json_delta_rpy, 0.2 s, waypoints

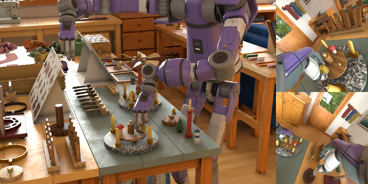R 597 -255 327, 0 0 -100, 71 70 0, 27, tips 15 26 125, 23 68 125, 6 68 125, -10 40 66. L 510 47 65, 0 4 -100, -93 -37 -2, 27, tips 15 -25 124, 24 -66 125, 7 -66 126, -11 -43 56. Base. Camera 1581 1000 701, -70 -63 -32, -67 75 -2

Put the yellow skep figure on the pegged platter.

{"right": {"position": {"x": 0.0, "y": 0.1, "z": 0.6}, "rotation": {"roll": 0.1, "pitch": 0.0, "yaw": -0.4}, "thumb": {"thumb_x": 0.1, "thumb_y": -0.4, "thumb_z": 0.0}, "index": {"index_x": 0.0, "index_y": 0.5, "index_z": -0.1}, "middle": {"middle_x": 0.0, "middle_y": 0.1, "middle_z": 0.0}, "ring": {"ring_x": 0.0, "ring_y": 0.4, "ring_z": -0.7}}, "left": {"position": {"x": 0.1, "y": 0.2, "z": -0.1}, "rotation": {"roll": -0.5, "pitch": 0.2, "yaw": 0.6}, "grip": 0.36, "thumb": {"thumb_x": 0.0, "thumb_y": 5.6, "thumb_z": 0.0}, "index": {"index_x": 0.0, "index_y": -6.0, "index_z": 0.0}, "middle": {"middle_x": 0.0, "middle_y": -6.5, "middle_z": 0.0}, "ring": {"ring_x": 0.0, "ring_y": 0.5, "ring_z": 1.5}}, "base": {"forward": -0.4, "left": -0.1, "turn_left": 0.0}}
